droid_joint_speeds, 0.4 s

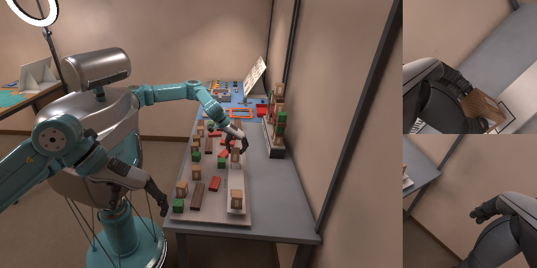R joints 128 80 -79 113 95 -89 23, 453 -372 332, 0 0 -100, 98 20 0, 96, tips 15 -12 123, 21 106 124, 4 106 125. L joints 97 45 -87 105 53 -76 69, 593 204 119, 0 -1 -100, -100 -10 0, 35, tips 15 -22 124, 21 -72 125, 4 -72 125. Torso joints 230. Base. Camera 699 -674 729, -25 82 -51, 96 28 -3

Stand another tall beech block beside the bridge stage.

[0.00, 0.00, 0.00, 0.00, 0.00, 0.00, 0.00, 0.00, 0.000, 0.000, 0.000, 0.000, 0.000, 0.000, 0.000, 0.000, 0.000, -0.04, -0.08, -0.01, -0.08, -0.06, -0.05, 0.12, 0.79, 0.000, 0.000, 0.000, 0.000, 0.000, 0.000, 0.000, 0.000, 0.000, 0.000, 0.000, 0.000, 0.000]
